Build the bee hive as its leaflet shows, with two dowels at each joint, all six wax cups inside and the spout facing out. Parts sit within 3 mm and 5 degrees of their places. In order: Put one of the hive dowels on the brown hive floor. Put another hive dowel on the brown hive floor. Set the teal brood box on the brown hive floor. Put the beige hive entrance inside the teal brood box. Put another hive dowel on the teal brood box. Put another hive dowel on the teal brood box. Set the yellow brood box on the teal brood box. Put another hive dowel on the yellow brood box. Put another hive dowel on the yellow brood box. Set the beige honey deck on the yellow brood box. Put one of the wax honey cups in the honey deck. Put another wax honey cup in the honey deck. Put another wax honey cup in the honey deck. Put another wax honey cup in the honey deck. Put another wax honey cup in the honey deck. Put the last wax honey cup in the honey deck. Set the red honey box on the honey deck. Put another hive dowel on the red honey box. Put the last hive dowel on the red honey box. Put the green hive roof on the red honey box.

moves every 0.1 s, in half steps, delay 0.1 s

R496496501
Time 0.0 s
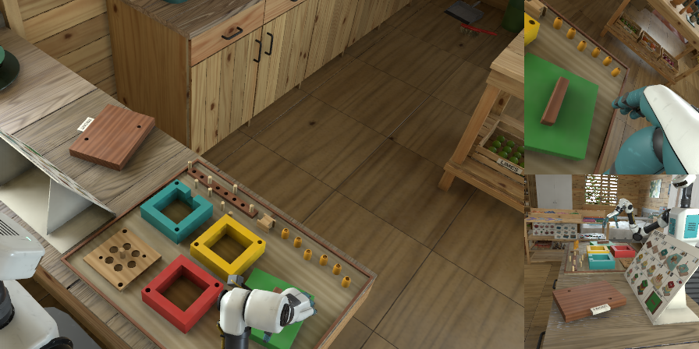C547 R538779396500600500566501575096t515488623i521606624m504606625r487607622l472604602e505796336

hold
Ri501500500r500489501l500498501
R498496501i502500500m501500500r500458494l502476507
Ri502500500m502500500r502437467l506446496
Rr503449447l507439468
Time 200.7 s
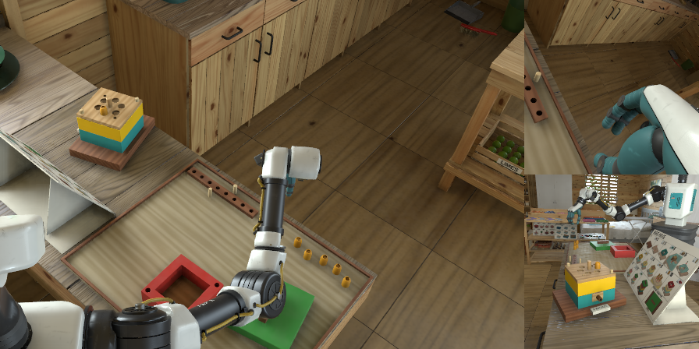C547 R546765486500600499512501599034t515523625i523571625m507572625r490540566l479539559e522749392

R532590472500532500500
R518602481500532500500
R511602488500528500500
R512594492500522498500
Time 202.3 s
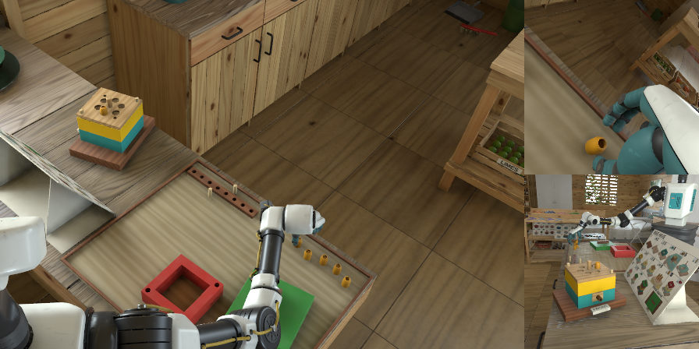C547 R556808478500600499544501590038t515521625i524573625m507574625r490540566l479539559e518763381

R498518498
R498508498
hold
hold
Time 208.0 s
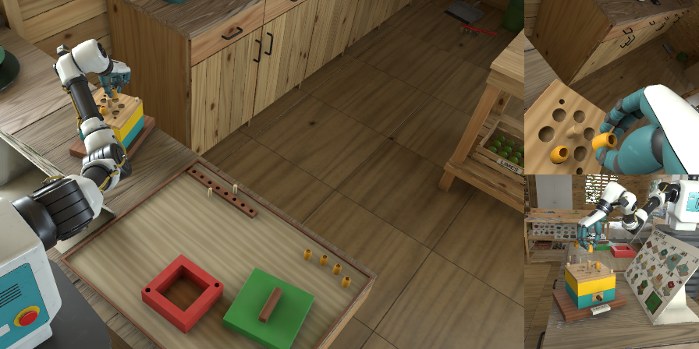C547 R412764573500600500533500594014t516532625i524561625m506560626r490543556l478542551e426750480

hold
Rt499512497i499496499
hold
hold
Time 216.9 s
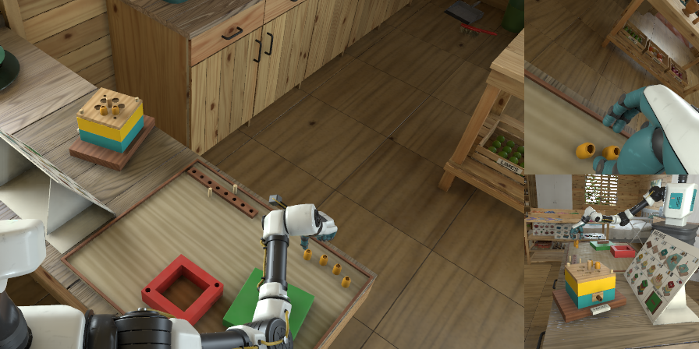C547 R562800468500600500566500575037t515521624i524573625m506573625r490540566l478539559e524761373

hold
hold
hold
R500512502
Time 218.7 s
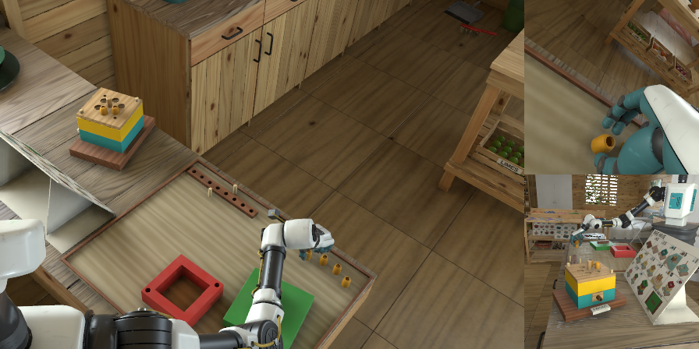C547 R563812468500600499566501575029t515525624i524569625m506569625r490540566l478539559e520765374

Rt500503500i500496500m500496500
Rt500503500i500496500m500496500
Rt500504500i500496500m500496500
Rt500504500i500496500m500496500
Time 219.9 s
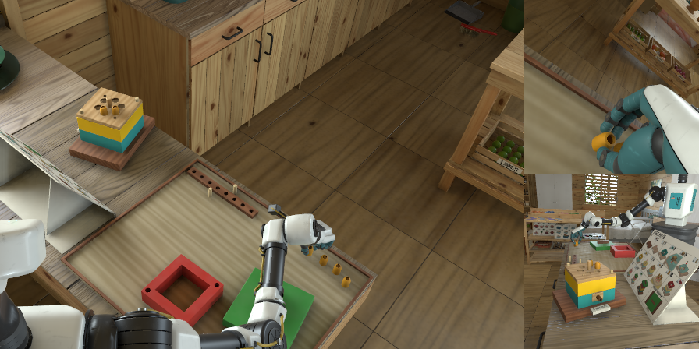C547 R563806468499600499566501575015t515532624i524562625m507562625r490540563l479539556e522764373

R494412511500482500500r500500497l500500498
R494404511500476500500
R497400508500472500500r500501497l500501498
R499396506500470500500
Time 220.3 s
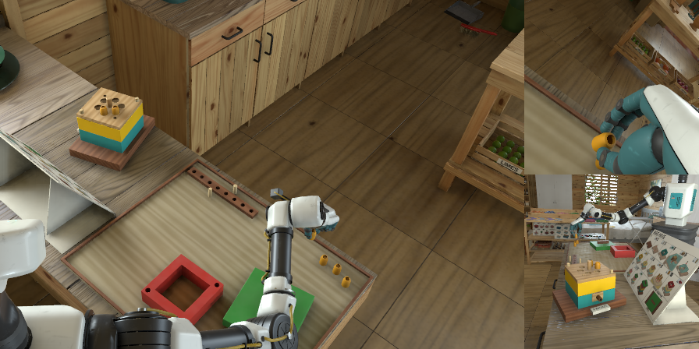C547 R562789471500600499558501581015t515532624i524562625m507562625r491540559l479540554e527757374

R500394510500470500500
R496410522500474500500r499501498l500501499
R490436541500480500500
R487466540500486502500
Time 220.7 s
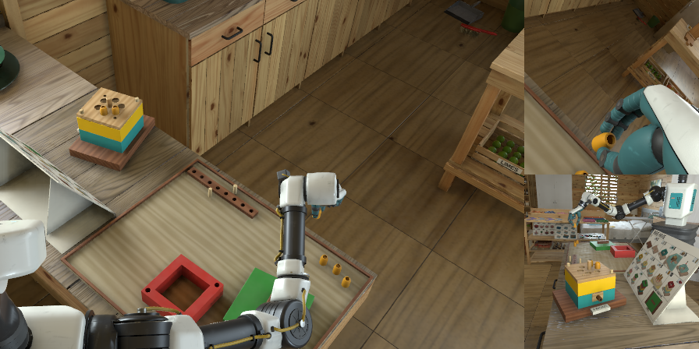C547 R563769473500600499540500592015t515532624i524562625m507562625r490541557l479541552e532748379

R490486523
R497494504
hold
hold
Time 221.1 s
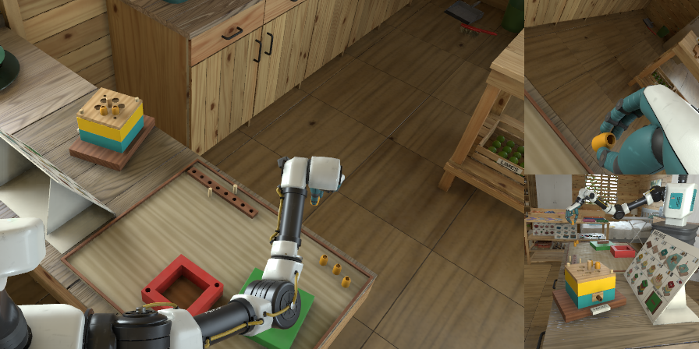C547 R561765479499600499534501594015t515532624i524562625m507562625r490542556l478541552e527746387

hold
hold
B502502503
B510508512
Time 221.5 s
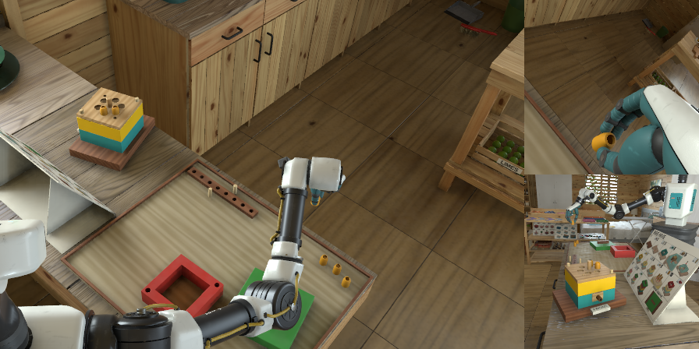C547 R561765479500600499534501594015t515532624i524562625m507562625r490542556l478541552e527746387

R494496501500500498500 B520515524
B529523535
B535529544
B538532548
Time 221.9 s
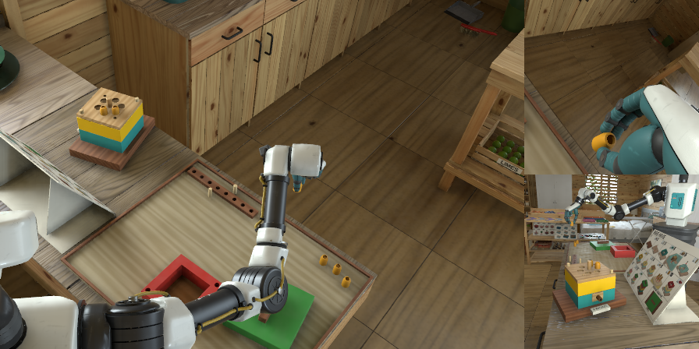C547 R545765494500600500528500596015t515532624i524562625m507562625r490542556l478541552e516747401

B538532548
B535529544
B528523536
B520516526
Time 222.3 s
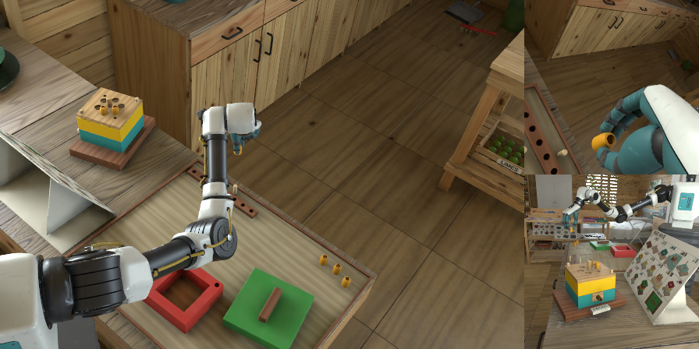C547 R504765526501600499514501599015t515532624i524562625m507562625r490542556l478541552e491747428

B510508513
Rt501509498m499494498r500501499l500501499 B506503507
B510502511
B519504520
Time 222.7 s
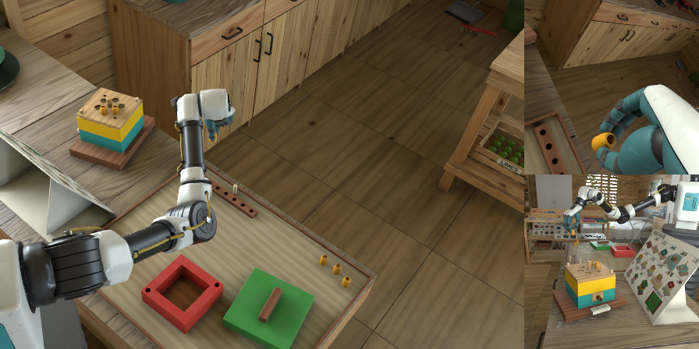C547 R490765534500600499509500600015t515532624i524562625m506561625r490542556l478542551e482746436

B528507530
B535510537
B539512541
B541512543
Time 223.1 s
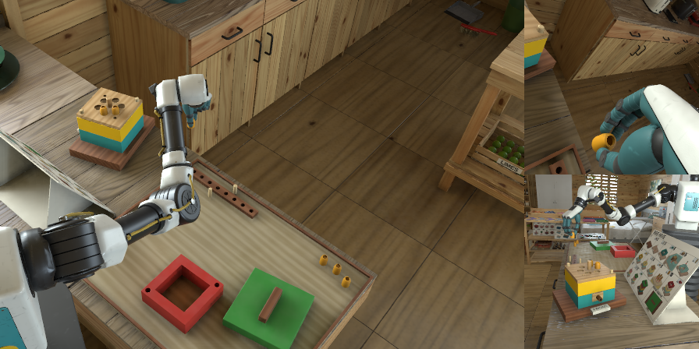C547 R468765551500600500500500600015t515531624i524561625m506561625r490543555l478542551e466747454

R505494492 B540512543
B536511540
B530509534
B524506525
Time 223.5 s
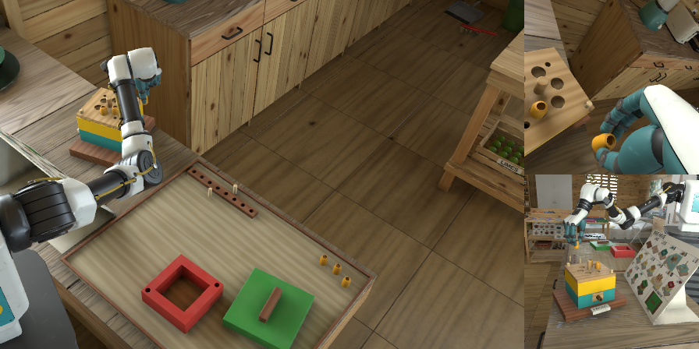C547 R431765574501600499488501599015t515531624i524561625m506561625r490543555l478542551e443747476

B515504515
B506501506
hold
hold
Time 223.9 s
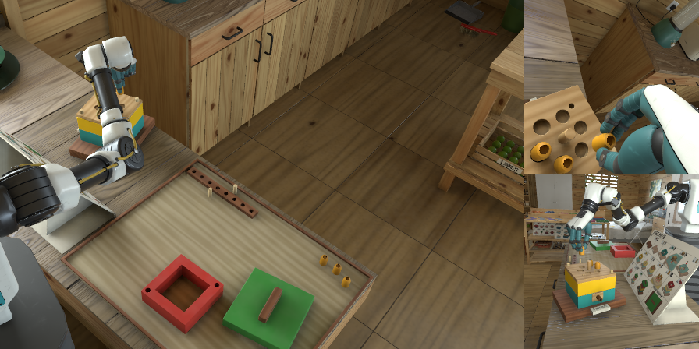C547 R415765581501600499482501598015t515531624i524561625m506561625r490543555l478542551e434747484

hold
hold
hold
hold
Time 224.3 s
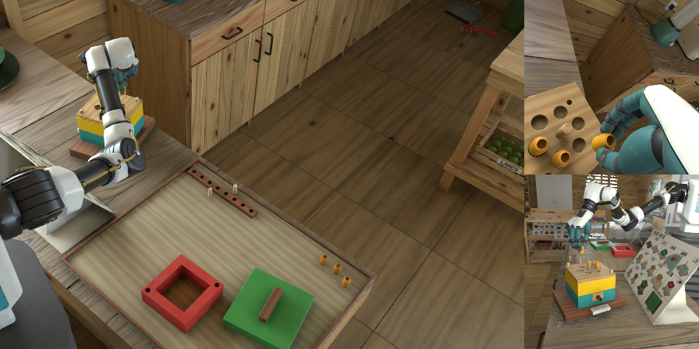C547 R417765580500600500482500598015t515531624i524561625m506561625r490543555l478542551e433747484

hold
hold
R501498496
R494516498
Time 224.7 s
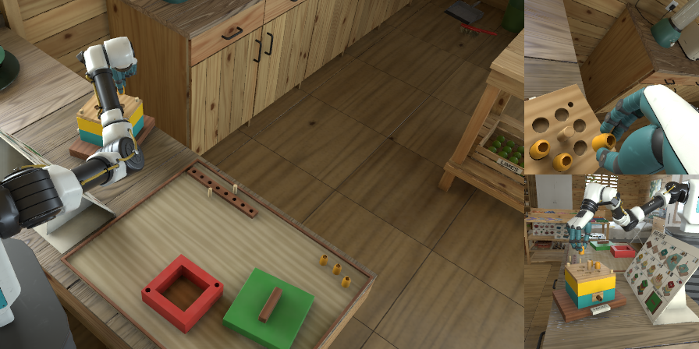C547 R416765581501600500482501598015t515531624i524561625m506561625r490543555l478542551e433747484

R490536499
R491544498
R495538496
R498528496
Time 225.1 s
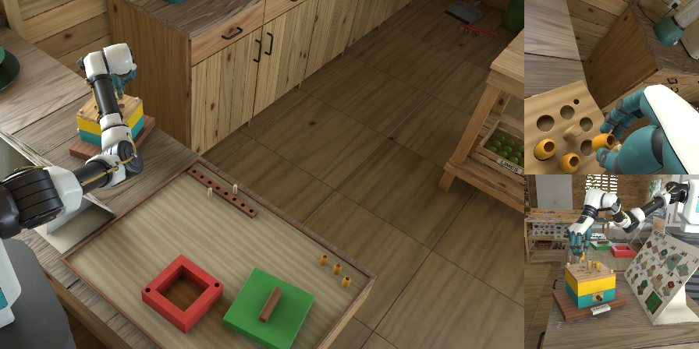C547 R415773581501600499482501598015t515531624i524561625m506561625r490543555l478542551e432750482

R498520496
hold
hold
Rt501511497i500496499m500496498
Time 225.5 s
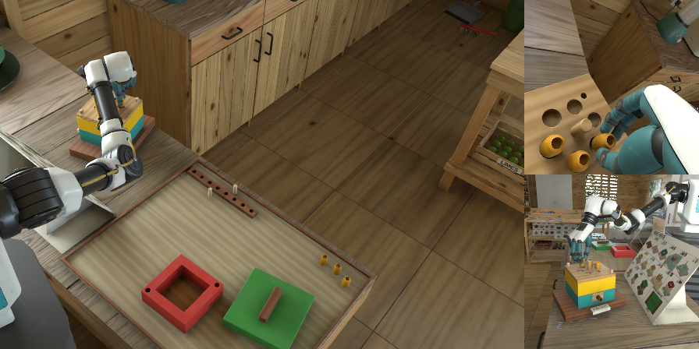C547 R415777581500600499482501598015t515531624i524561625m506561625r490543555l478542551e432751482

R500496497
hold
hold
R501498498
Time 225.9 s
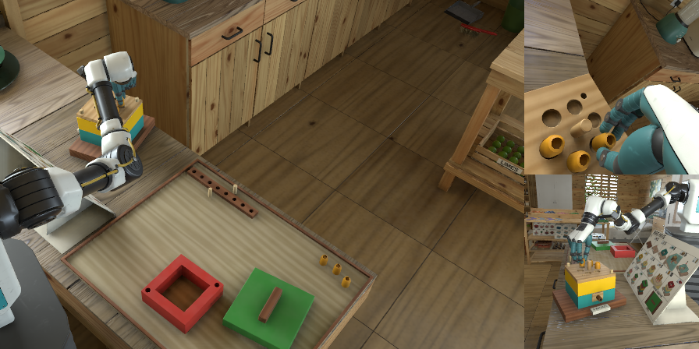C547 R415777581501600500482501598015t515531624i524561625m506561625r490543555l478542551e432751482

R501502498
R500506497
R500510497
R500510497
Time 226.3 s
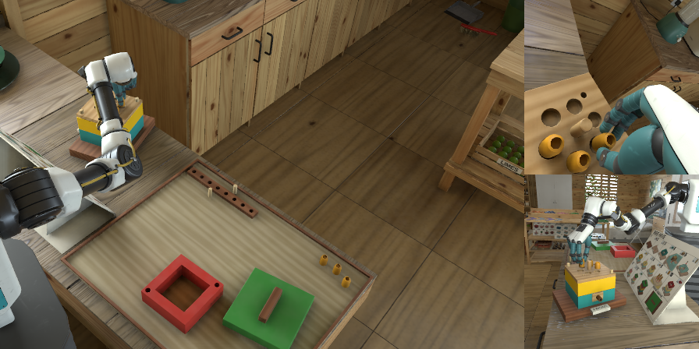C547 R415778581500600500482501598015t515532624i524561625m506561625r490543555l478542551e432752482

R500506497
hold
hold
hold
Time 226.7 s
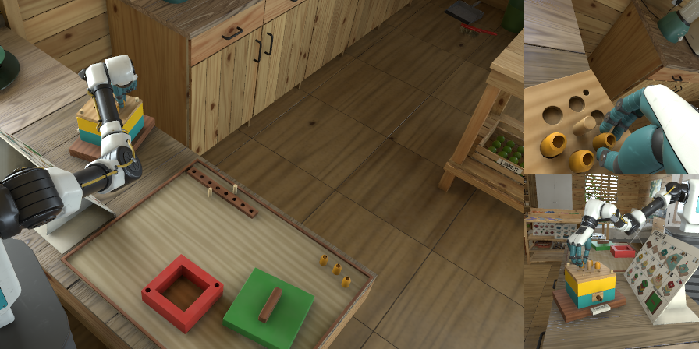C547 R415780581500600500482501598015t515532624i524561625m506561625r490543555l478542551e431752481

Rt500505499i499498499m500497499
Rt500499500i500499500m500499500
Rt500498500i500502500m500502500
Rt500497500i500503500m500503500
Ri500503500
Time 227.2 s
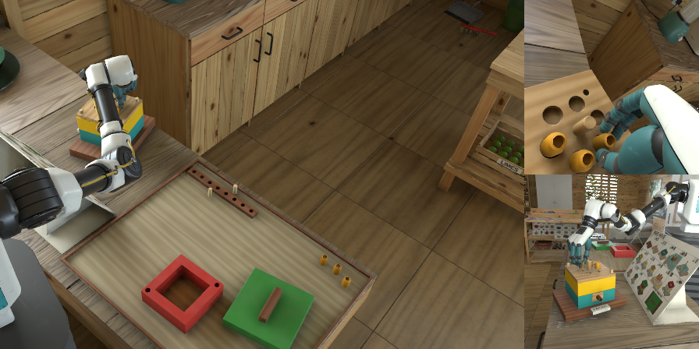C547 R415780581500600500482501598017t515529624i524562625m506562625r490543555l478542551e431752481

Rt500499500m500502500
R501492496i500501500r500499502l500499501
R501484496m500501500r500498506l500498503
R500472497m500501500r500499505l500498505
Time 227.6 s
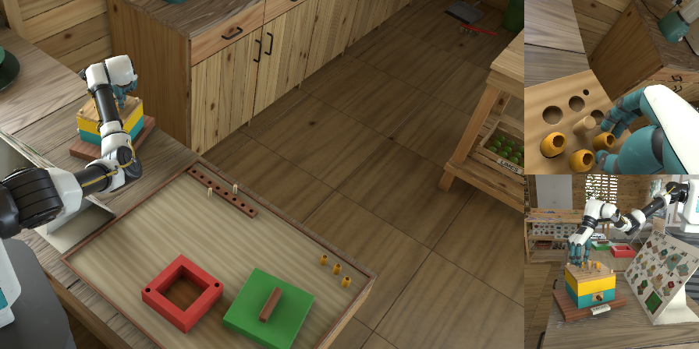C547 R415780581500600500482501598022t515528624i524565625m506565625r490542556l478542551e431752481

R500456497r500499507l501499503
R498438496l501499505
R498426493r500499504
R498436493r500500502l501499504
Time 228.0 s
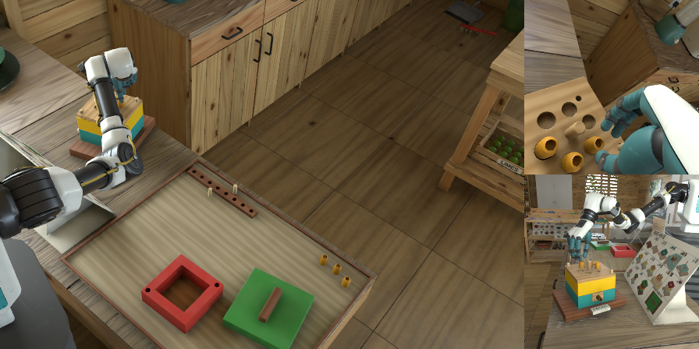C547 R415772581501600500482500598022t515528624i524565625m506565625r490540564l478540556e432749483

R500464494l500500502
hold
hold
hold
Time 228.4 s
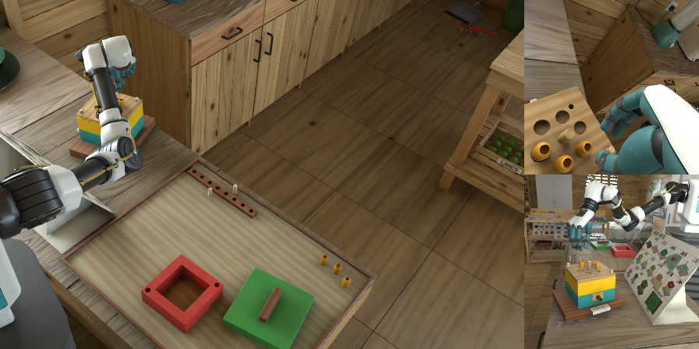C547 R415764581501600500482501598022t515528624i524565625m506565625r490540566l478539560e432747485

hold
B497500496
B486499483
B472497467
B459497452
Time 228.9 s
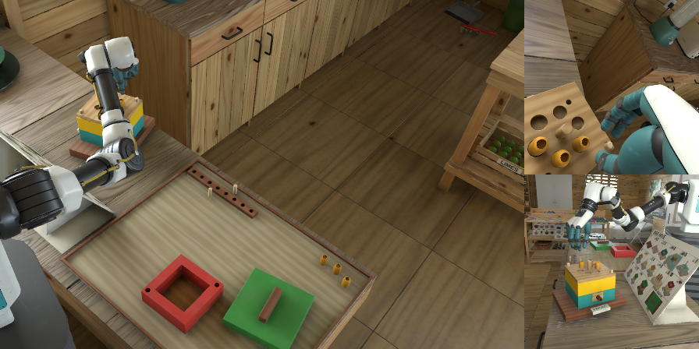C547 R420765579501600499485501599022t515528624i524565625m506566625r490540566l478539560e435747481

B450497441
B445497436
B446497437
B452497443
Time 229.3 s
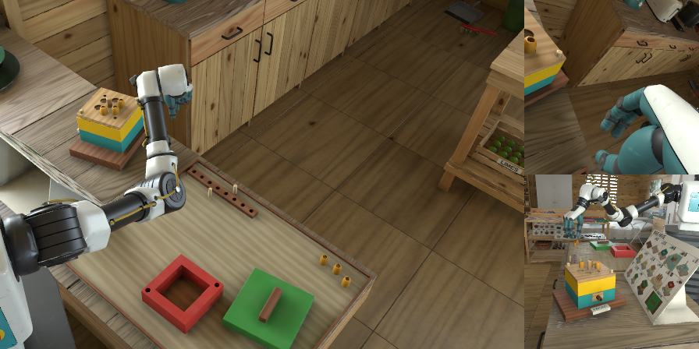C547 R466764550500600500501500600022t515528624i524565625m506566625r490540566l478539560e464747452

B464497456
B477498472
B490499487
B497497493
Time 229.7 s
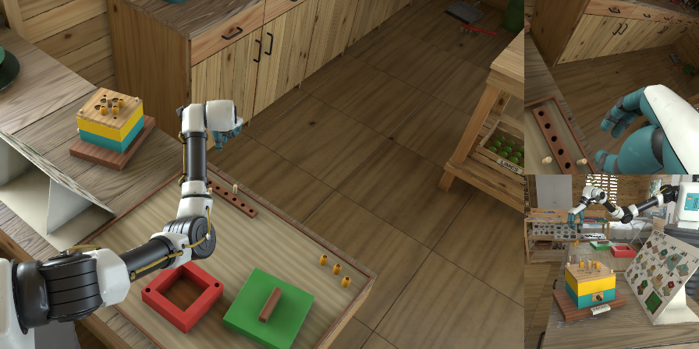C547 R497763521500600500515500599022t515528624i524565625m506566625r490540566l478539560e480747427

B494492487
B489485478
B484480470
B479476462
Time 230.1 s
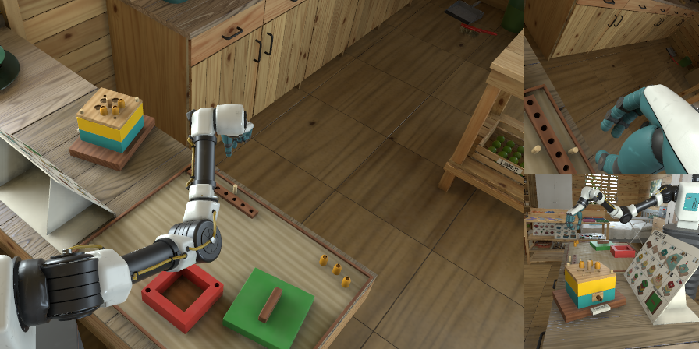C547 R506765518501600499519501598022t515528624i524565625m506566625r490540566l478539560e488747421

B477474458
R492494498 B476472456
B476472456
B477473457
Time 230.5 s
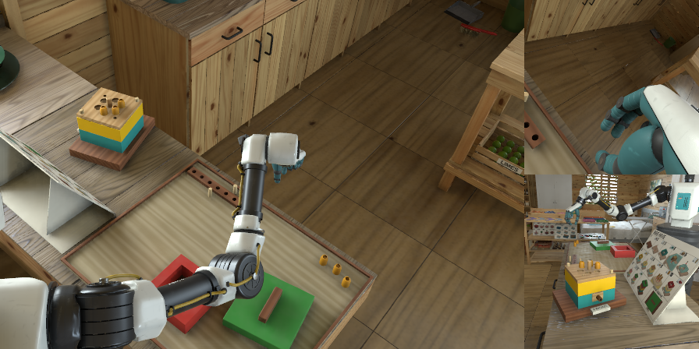C547 R541764494500600500531500595022t515528624i524565625m506566625r490540566l478539560e509747401

B480476460
B483479466
B486483473
B490489482
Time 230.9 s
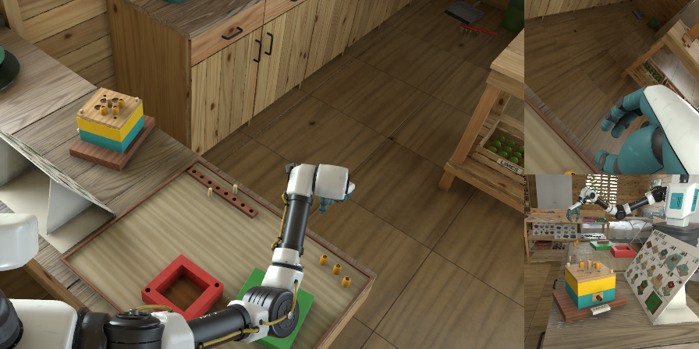C547 R569764469500600500543500591022t515528624i524565625m506566625r490540566l478539560e527747382

B495494491
hold
hold
hold
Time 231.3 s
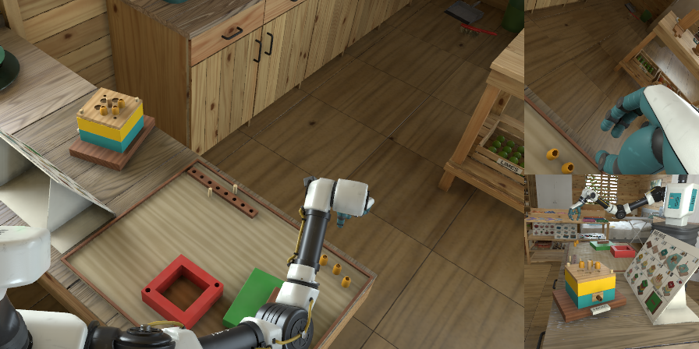C547 R577764461500600500546500589022t515528624i524565625m506566625r490540566l478539560e531747375

hold
hold
hold
hold
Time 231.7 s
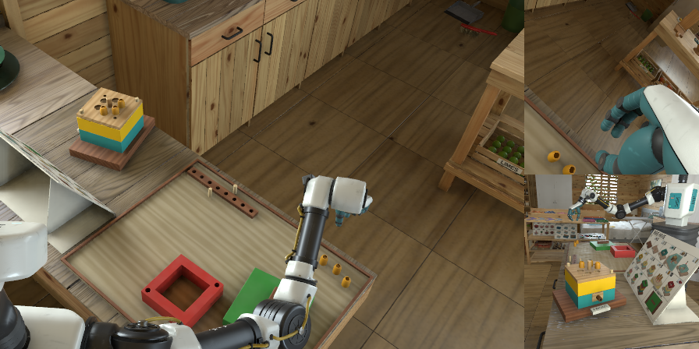C547 R577764462500600499546501589022t515528624i524565625m506566625r490540566l478539560e531747375

hold
hold
hold
R492530504500506500500t500492500i499508500m500508500
